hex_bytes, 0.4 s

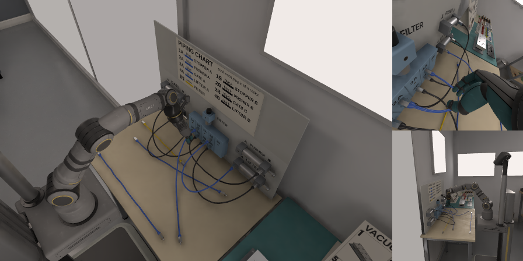R -33 882 735, 7 94 34, 46 27 -85, 20, tips 13 23 104, 18 55 105, 3 55 105. Base. Camera 1058, 0 75 66, 100 -1 0

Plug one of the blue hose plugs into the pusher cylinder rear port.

6C6A636AB752857B50BFC800800800800800800800800800800800800
